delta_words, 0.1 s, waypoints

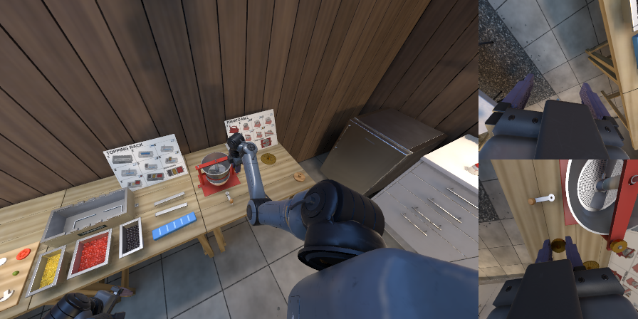R -16 725 583, 0 100 0, -45 0 89, 29. L -409 733 -22, 0 100 0, 28 0 96, 94. Base. Head -74 48. Camera 1748, 0 74 67, 100 0 0

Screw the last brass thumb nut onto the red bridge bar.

R left 4 up 18 away 8 ccw 8 close 6 L down 1 B500500500 E501500
